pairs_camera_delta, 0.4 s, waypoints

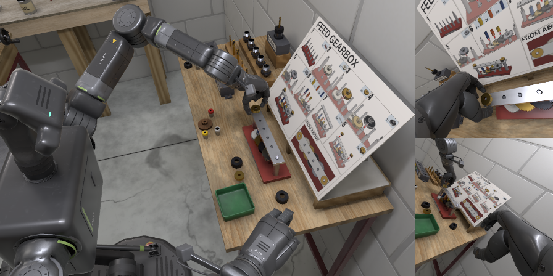R 137 199 633, 40 26 88, 49 -87 3, 51, tips 15 14 124, 23 79 126, 6 79 125, -10 40 66, -21 39 59. L 152 -96 971, 10 66 74, -84 45 -29, 22, tips 15 -21 125, 15 -73 125, 7 -43 74, -10 -40 66, -22 -39 59. Base. Camera 782, -10 -66 -74

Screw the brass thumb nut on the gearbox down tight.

R: position x=+0 y=+0 z=+0 rotation rx=-0.1 ry=+0.0 rz=+0.0 thumb thumb_x=+0 thumb_y=+1 thumb_z=+0 index index_x=+0 index_y=+1 index_z=-1 middle middle_x=+0 middle_y=-1 middle_z=+0 ring ring_x=+0 ring_y=+0 ring_z=+0 little little_x=+0 little_y=+0 little_z=-1 | L: position x=+1 y=+2 z=-1 rotation rx=-2.2 ry=-15.0 rz=-16.4 grip=+1 thumb thumb_x=+0 thumb_y=+0 thumb_z=+0 index index_x=+0 index_y=+0 index_z=+0 middle middle_x=+0 middle_y=+0 middle_z=+0 ring ring_x=+0 ring_y=+0 ring_z=+0 little little_x=+0 little_y=+0 little_z=-1 | base forward=+0 left=+0 turn_left=+0.0
